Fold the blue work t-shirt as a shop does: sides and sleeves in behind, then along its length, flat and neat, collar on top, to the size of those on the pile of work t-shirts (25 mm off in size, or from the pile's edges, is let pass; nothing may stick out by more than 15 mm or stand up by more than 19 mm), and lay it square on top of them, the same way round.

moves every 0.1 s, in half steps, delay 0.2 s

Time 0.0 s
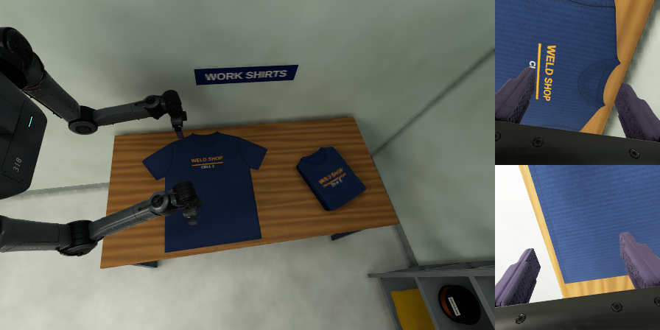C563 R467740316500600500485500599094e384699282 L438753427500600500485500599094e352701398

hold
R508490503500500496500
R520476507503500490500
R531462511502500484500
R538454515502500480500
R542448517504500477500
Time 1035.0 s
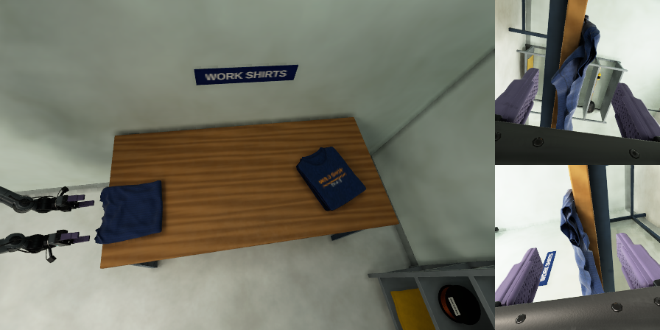C563 R326812300599499515501600500087e220750256 L318812347599500515500400500086e203751357

R528500504 L528500504
R525500503 L526502505
R523500504 L523500504
R520500502 L520500502
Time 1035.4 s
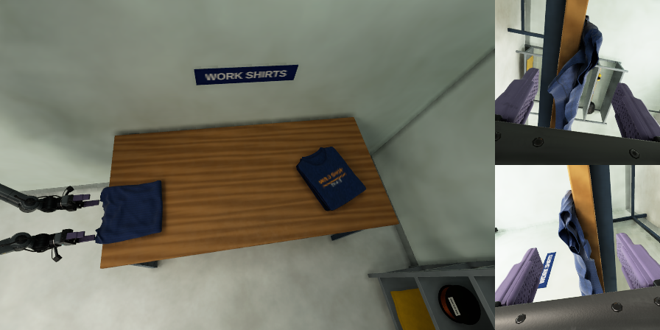C563 R332812301599499515501600500087e224751257 L325812348599500515500400500086e208752357

R516500502 L516500502
R509500501 L509500501
hold
hold
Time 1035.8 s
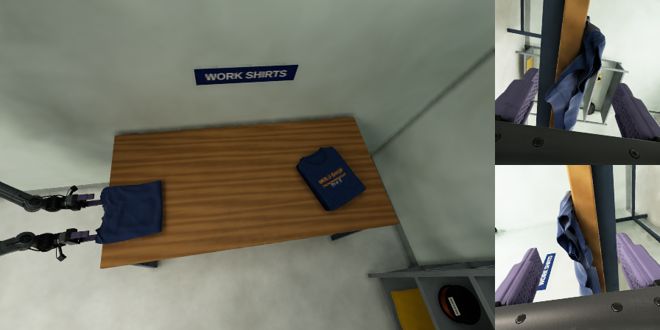C563 R336812302599499515501600500087e227752258 L329812349599500515500400500086e210752357

hold
hold
R503500501 L503500501
R507500501 L507500501
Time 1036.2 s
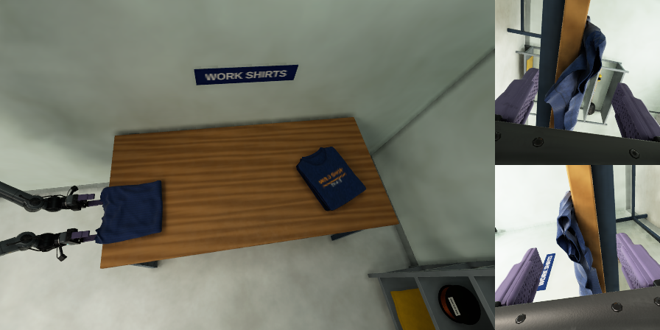C563 R336812302599500515500600500087e227752258 L329812349599500515500400500086e210752357

R512500502 L512500502
R512500504 L512500502
R512500502 L512500502
R510500503501502502500 L512500502
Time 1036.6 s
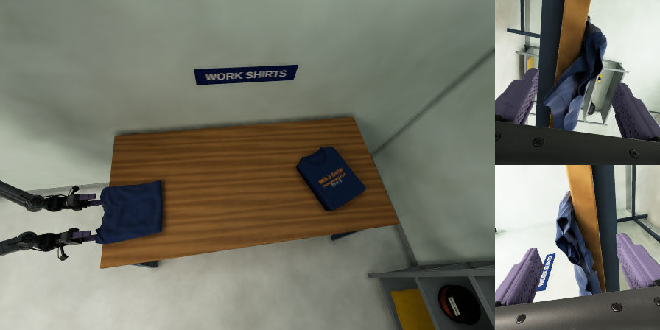C563 R338812302599499515501600500087e228752258 L331812349599500515500400500086e212753357

R510500503 L512500502
R510500504 L510500503
R512500502 L510500503
R512500502 L511500500
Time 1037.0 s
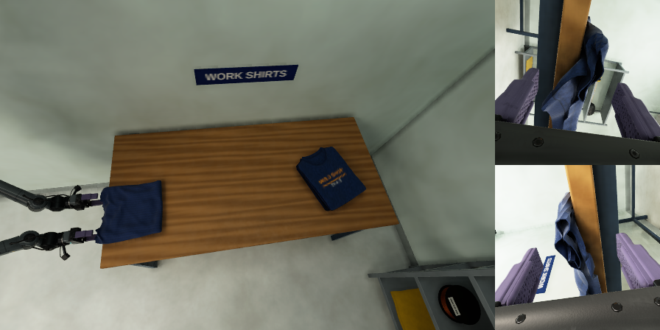C563 R340812303599500515500600500087e230753259 L333812350599500515500400500086e214753357

R512498502 L511498500
R512498504 L512498502
R510498503 L512498502
R510498503 L512500502
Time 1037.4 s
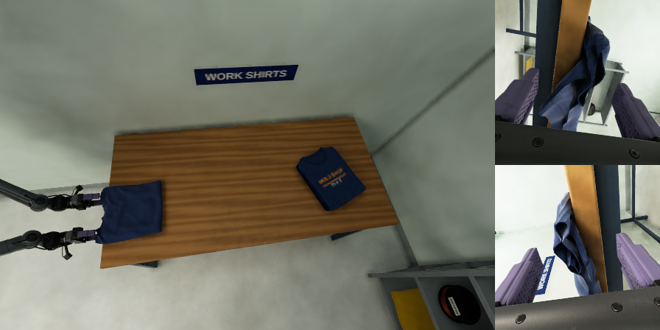C563 R343812303599500515500600500087e232753260 L335812350599500515500400500086e216753357

R509498501498500501497 L510498503503500501497
R509496501 L507494501503500501507
R507492501500500500490 L507492501500500500490
R505490502 L504490500
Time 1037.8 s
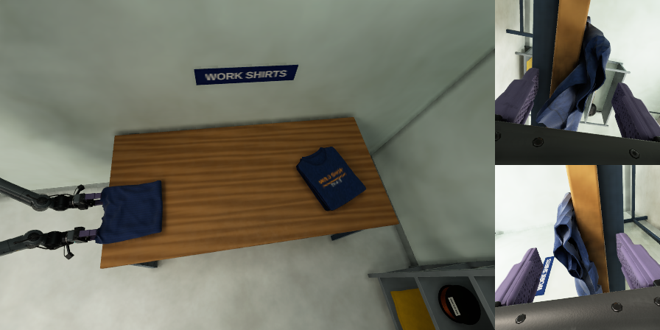C563 R345811304599501515499600500087e233753260 L338811350599500515500400499086e217754358

R503488501 L503490501
R502488499500500500491 L500490500500500500486
R500492500 L500490500
R500494500 L500494500
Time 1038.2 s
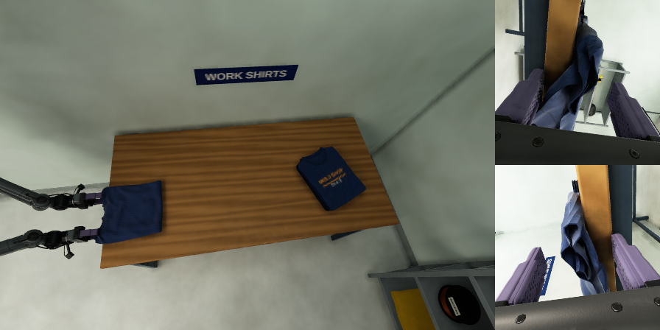C563 R346809304599501515500600500068e232753259 L338809350599500515500400500068e216754358

hold
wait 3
R500502500500500500492 L500500500500500500491
R500502500500500500484 L502502499500500500483
R500502500
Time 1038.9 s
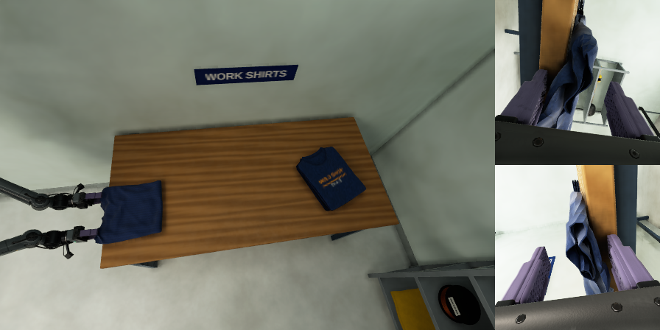C563 R345808304599501515499600500068e232753259 L338808350599500515500400500068e215754358

R500504500500500500479 L500502500500500500474
L500504500
R500502500500500500492 L500504500500500500487
R502502499 L500502500
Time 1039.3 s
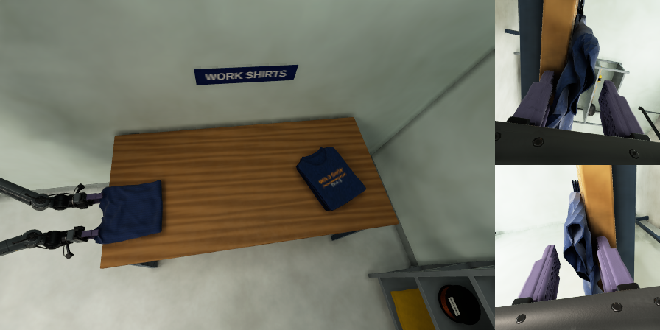C563 R345809304599500515500600500043e232753259 L338809350599500515500400500042e216754358

R502504499500500500490 L500502500500498500490
R501504502500498500491 L500502500
R500502500500498500490 L502502499500500500491
R500502500500500500490 L502502499
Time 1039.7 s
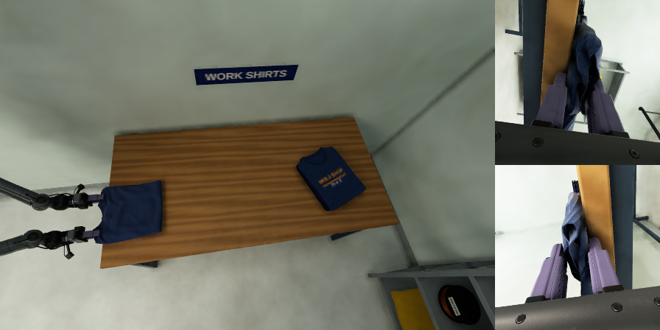C563 R346810304599501515500600500025e233753259 L338809350599500516500400500024e217754358

R500504500500500500490 L500502500500500500493
L500502500
R500502500500500500493 L500504500
R500502500500500500493
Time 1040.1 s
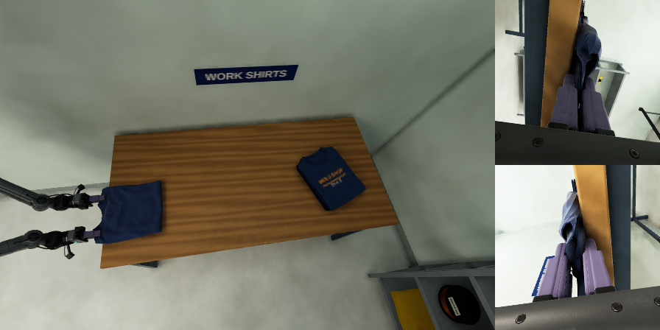C563 R346810304599500515500600500015e233753259 L339810350599500516500400499008e217754358

R500502500 L500502500
R500502500
hold
hold
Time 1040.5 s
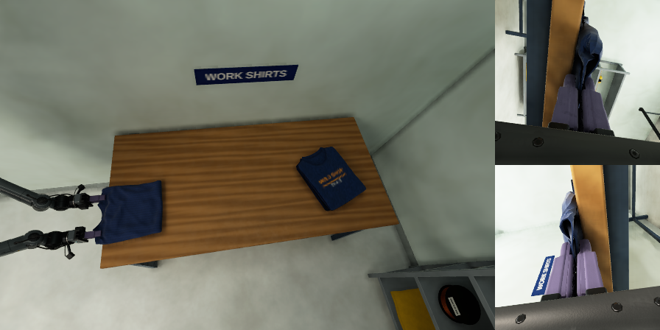C563 R346811304599500515500600500008e233753259 L339811350599500516500400500008e217754357

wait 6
Le506502508
Le512504519
L501500502e516504524
L501500502e514504523
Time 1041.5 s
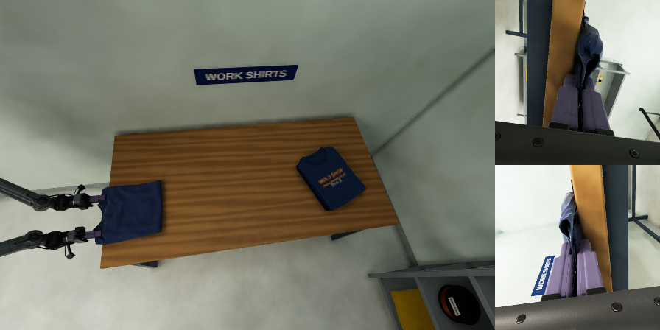C563 R346811304599500515500600500008e234753259 L339811350599500516500400500008e219754359

R502492499501500502500 L501494502499500503500e502504521
R502484499500500504500 L501486502498500505500
R501480502499500507500 L500480500499500507500
R500478500497500510500 L502478499497500510500
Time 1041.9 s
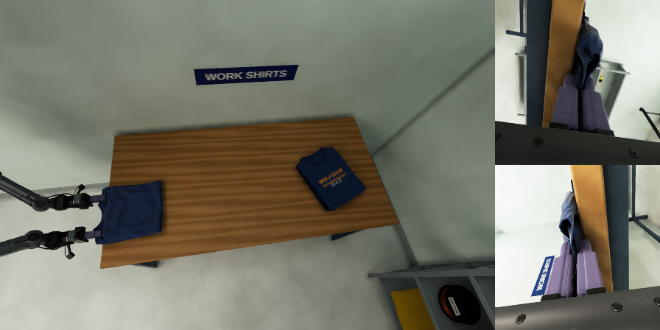C563 R346809304599501515499600500008e232753258 L339809351599502515502400500008e219755364

R502476499498500512500 L502476499498500512500
R503474501499500513500 L503474501497502514500
R503474501498500516500 L504474500498502516500
R504476500497500519500 L505476502499500518500
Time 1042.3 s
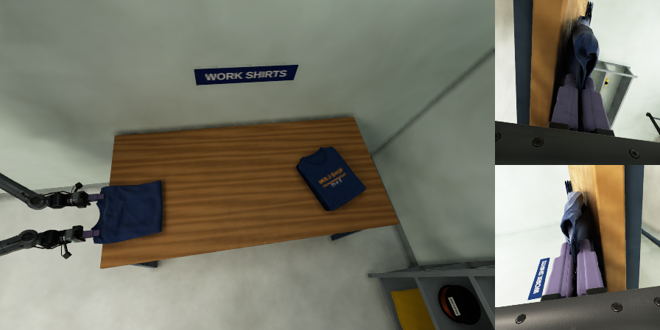C563 R346804304598509515491600499008e227752255 L339805350598510515510400502008e214754369

R506476500498500520500 L506476500498500520500
R506474500498500520500 L506476500496500521500
R507476501496502523500 L507474501496500521500
R507476501496502523500e492496516 L507474501496500523500
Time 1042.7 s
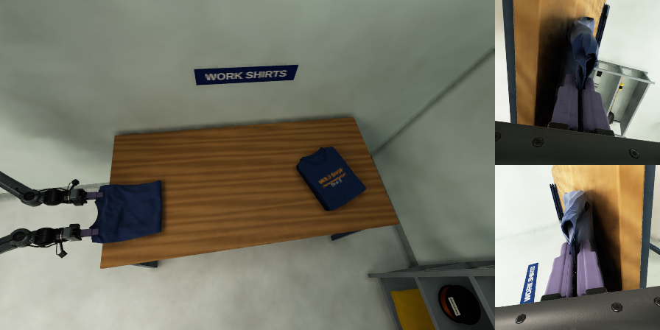C563 R347799304596524515476597497008e224752253 L340799351596524514524403504008e211754372

R508474503496500523500 L508474503496500523500
R509474501496500523500 L510474503496500523500
R511474500496500523500 L509474501496500523500
R509472501496500523500 L509472501496500523500
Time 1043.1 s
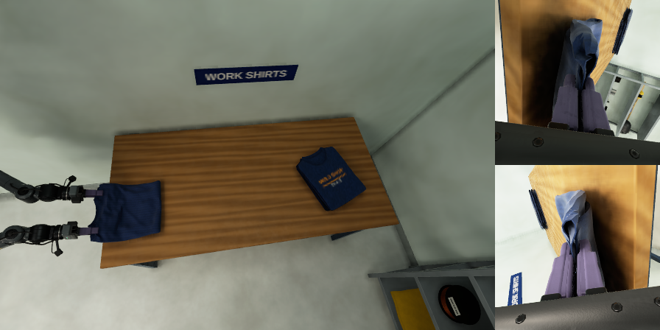C563 R349793305590541513460591494008e223751257 L342794351590541513541409507008e211754372

R509472501498500522500 L509474501498500522500
R509474501498500522500e527504517 L509474501498500522500
R509474501496500521500e540508507 L510474503496498521500
R510474503496500521500e543508510 L512474502496498521500
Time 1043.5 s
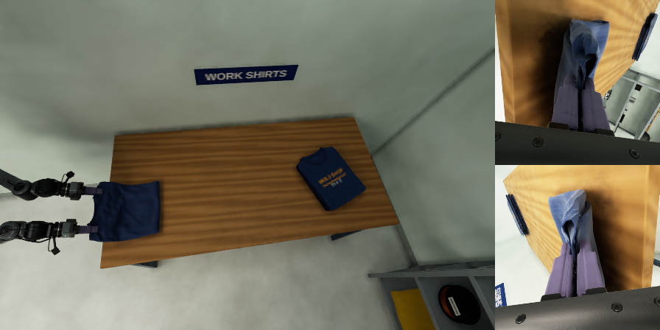C563 R351788305582556513444583492008e227752261 L344788351582556512556417508008e216754369

R510476503498500520500e549508510 L512476502498500520500e544504497
R512478502498500520500e557508502 L510476503497500519500e550502506
R511478500497500519500e559506508 L508478503499500518500
R509478501496500517500e555502518 L509478501499500518500
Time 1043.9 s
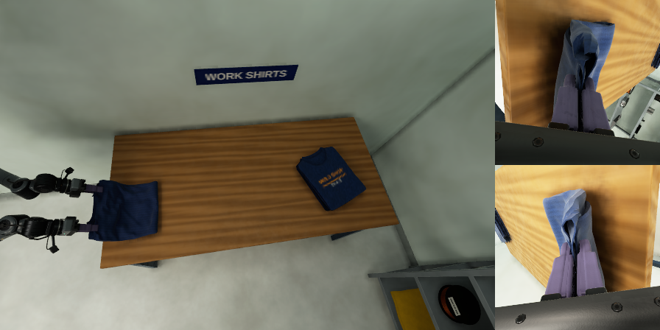C563 R353782305572568511432573490008e237753262 L346782352572569511568427511008e225755368

R507480501498500516500e554498521 L508480499497500519500
R508482503498500516500e556496520 L509482501498500516500
R507486501497500514500e556494516 L507486501499500513500
R505488502498500512500 L505488502498500512500
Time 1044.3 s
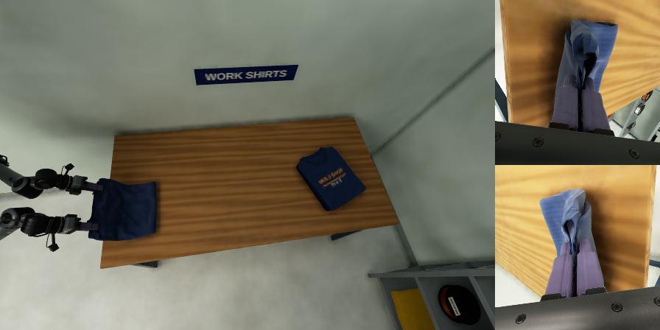C563 R355777305563577510424564488008e249753266 L348777352562578509577437512008e237755369

R503492501 L503492501
R502496499500502504500
hold
R500500500500500500500
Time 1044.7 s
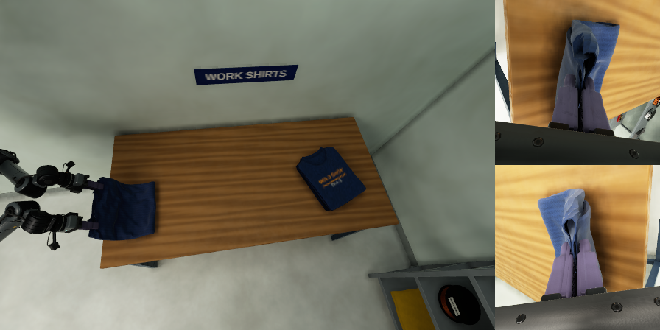C563 R356775306558581509420558488008e256752268 L349775352557581508580442513008e243754372

hold
hold
hold
hold
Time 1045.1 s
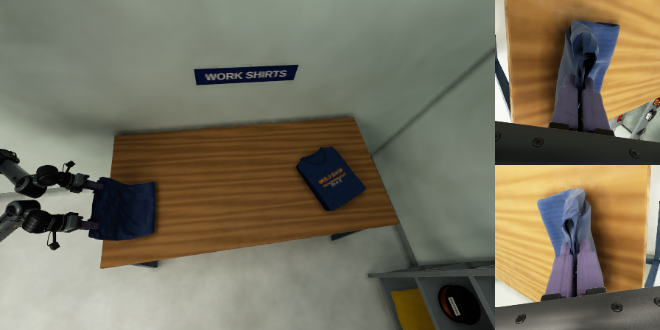C563 R356775306557582509419558488008e256752268 L349775352557581508581442512008e243754372

hold
R500496500 L500496500e506494498
R500486500e502486499 L502486499e506486498
R503476501e500476500 L502476499e502474499
R501468502e498466501 L500468500e500466500
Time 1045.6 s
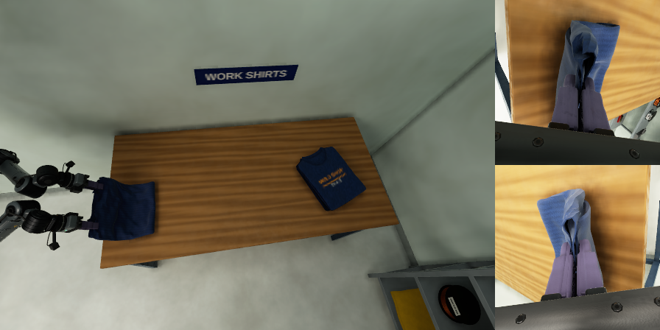C563 R356775305557582509419558488008e257751268 L349775352557582509581442512008e244752372

R498460501e502462499 L498462501e503460503
R499452498e508458499 L500452500e513456512
R502450499e509458501 L500450500e516456513
R501456502e504460500 L500456500e509458505
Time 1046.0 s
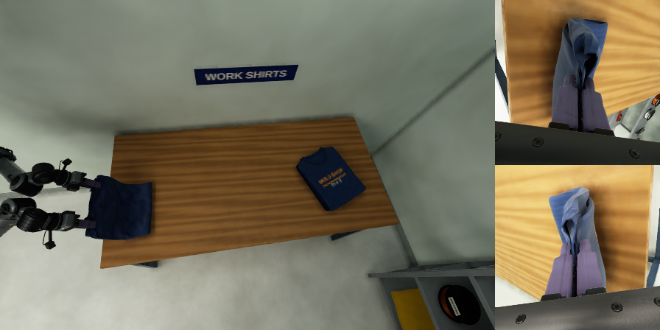C563 R356766306557582509419558488008e257743268 L349767352557582509581442512008e245744374

R499460503e502460499 L500462500e503460503
R500462500e502460499 L500462500e503460503
R502462499e500460500 L500462500e501460497
R500460500e500460500 L500460500e502460499
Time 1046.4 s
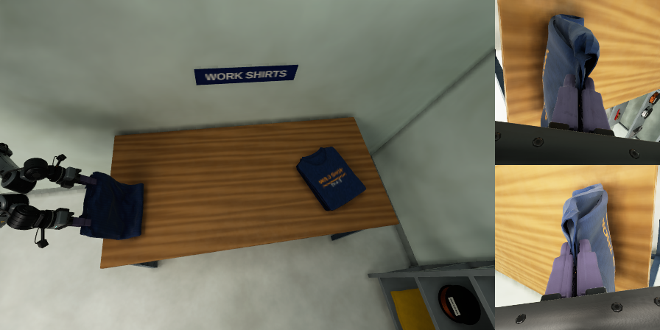C563 R356757306557582509419558488008e258734268 L349757352557582509581442512008e246735375

R497460499e498460501 L500462500e500460500
R500462500e497460499 L501462502e499460498
R500460500e500460500 L500460500e503460501
R500460500e500460500 L500460500e503460501
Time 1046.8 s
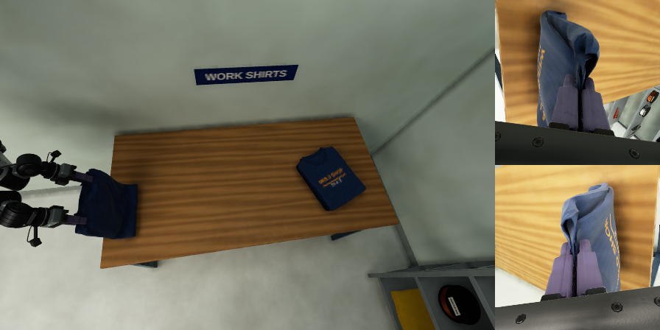C563 R356748306557582509419558488008e258726268 L349748352557582509581442512008e246727374

R501462502e498460501 L500462500e499460498
R500462500e500460500 L498462501e499460498
R500458500e502460499 L500460500e505460502
R500460500e500462500 L500462500e503460501
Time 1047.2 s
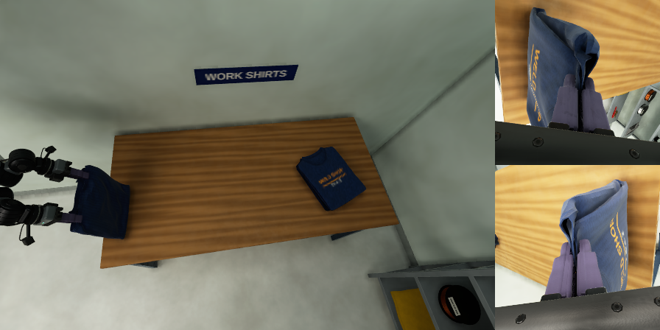C563 R356740306557582509419558488008e258717268 L349740352557582509581442512008e246718374

R500462500e499462498 L500462500e502460499
R500464500e499460498 L500462500e499460498
R502460499e500460500 L503460501500500500500e500460500
R500460500e498460501 L500462500e500460500
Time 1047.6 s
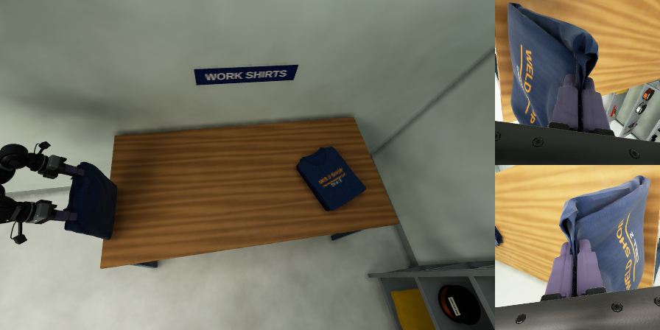C563 R356731306557582509419558488008e258709268 L349731352557582509581442512008e246709374

R500462500e498460501 L500462500e499460498
R500460500e500460500 L500460500e500460500
R500462500e497460499 L500462500e497460497
R500470500e488460498 L500470500e485462485
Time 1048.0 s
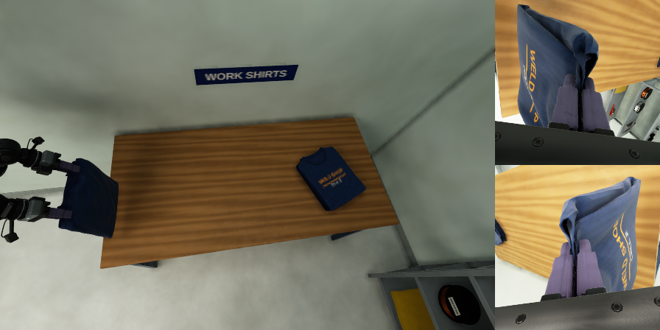C563 R356722305557582509419558488008e258700268 L349722352557582509581442513008e246700374

R499482498e489472500 L498482501e485474485
R500490500e496488500 L499490498e495488493
Re500498500 L500496500
R500498500
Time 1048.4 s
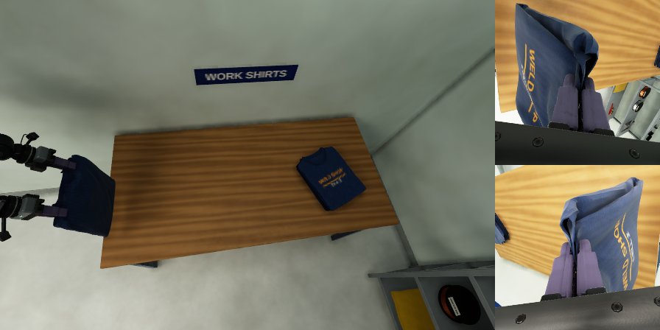C563 R356717305557582509419558488008e256694268 L349717352557582509581442513008e243695372

hold
hold
hold
hold
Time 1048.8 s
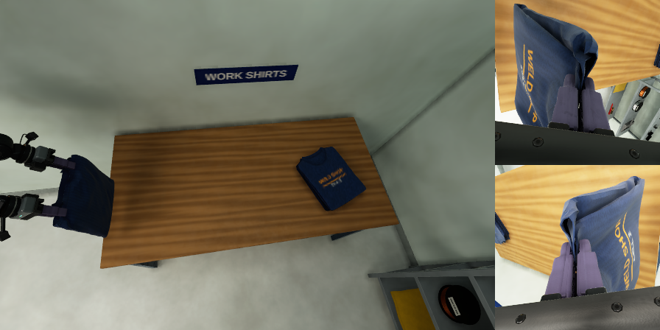C563 R356717306557582509419558488008e256694268 L349717352557582509581442512008e244695372

hold
hold
hold
hold
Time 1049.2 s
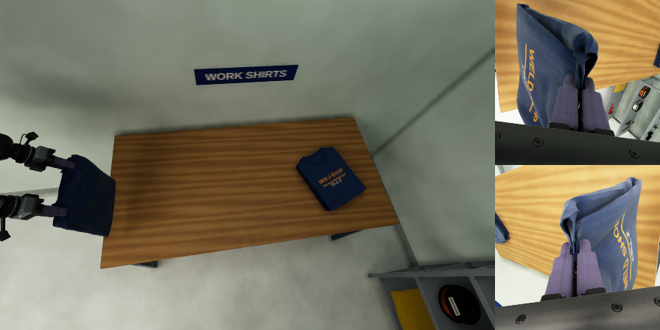C563 R356716306557582509419558488008e256694268 L349717352557582509581442512008e244695372

hold
hold
hold
hold
hold
